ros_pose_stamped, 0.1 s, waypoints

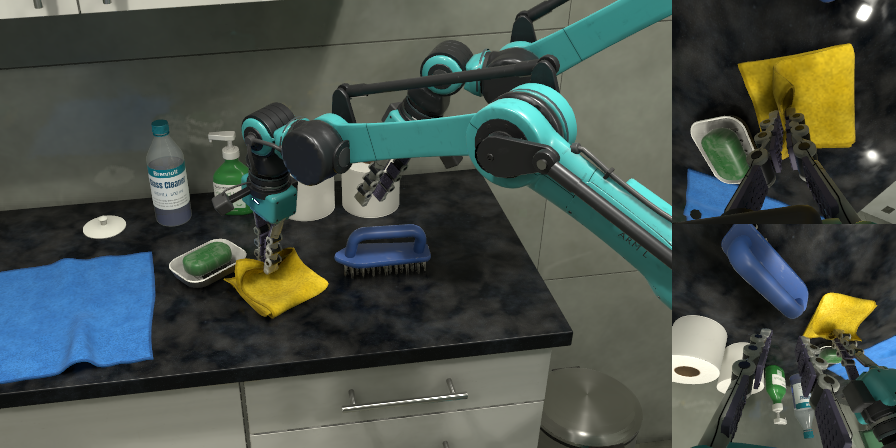R 685 -7 150, 43 12 -89, 15 97 20, 30. L 800 137 48, 13 -3 -99, -97 18 -14, 4. Camera -4 966 845, 52 -66 -54, -79 -61 -3
right_pose: {position: {x: 0.6854, y: -0.0070, z: 0.1505}, orientation: {x: 0.093, y: 0.969, z: 0.083, w: 0.214}}
right_gripper: {position: 0.0304}
left_pose: {position: {x: 0.8000, y: 0.1370, z: 0.0480}, orientation: {x: -0.639, y: 0.766, z: -0.054, w: 0.043}}
left_gripper: {position: 0.0044}

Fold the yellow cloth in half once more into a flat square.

right_pose: {position: {x: 0.6860, y: -0.0073, z: 0.1502}, orientation: {x: 0.092, y: 0.970, z: 0.080, w: 0.212}}
left_pose: {position: {x: 0.8086, y: 0.1347, z: 0.0395}, orientation: {x: -0.640, y: 0.766, z: -0.055, w: 0.042}}
left_gripper: {position: 0.0000}
